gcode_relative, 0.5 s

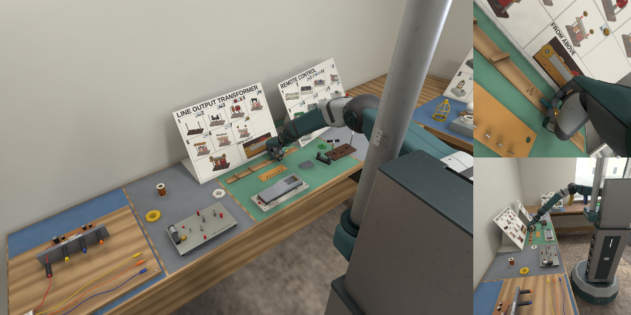R 59 739 1, 12 2 -99, -15 99 0, 0, tips 18 36 106, 19 56 107, 6 43 66. Base. Camera -468 -111 785, 30 73 -61, 90 -42 -6

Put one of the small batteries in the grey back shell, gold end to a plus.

G91 G1 X-0.1 Y0.4 Z13.8
M100 (middle) 0.0 1.0 -0.9
